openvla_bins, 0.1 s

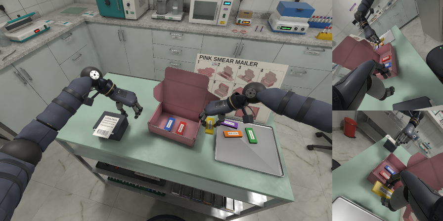R 194 60 660, 0 66 75, -97 -18 17, 28, tips 15 25 124, 23 68 125, 6 68 125, -10 43 56, -22 42 51. L -157 20 668, 5 66 75, -100 -2 9, 30, tips 15 -24 124, 24 -69 125, 6 -69 125, -10 -40 66, -21 -39 59. Base. Head 0 49. Camera 1515, 0 -66 -75

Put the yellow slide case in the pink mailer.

110 124 132 128 131 132 37 128 128 128 128 128 128 128 128 128 128 128 128 128 128 128 128 128 128 128 128 128 81 128 128 128 128 128 128 128 128 128 128 128 128 128 128 128 128 128 128 128 128
